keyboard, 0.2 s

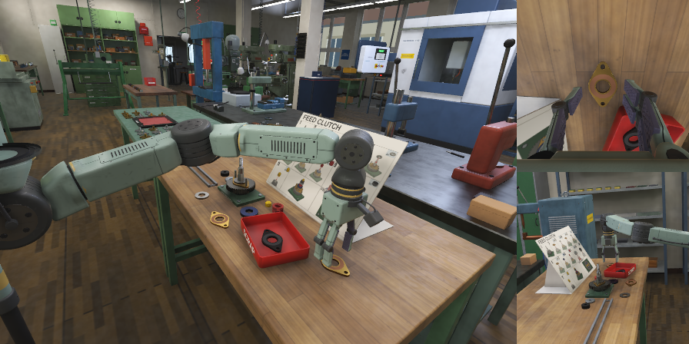R 194 401 492, 0 100 0, -84 0 -54, 68. Base. Camera 1304, 1 39 92, 100 -4 0

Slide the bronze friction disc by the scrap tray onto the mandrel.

> f14 w1
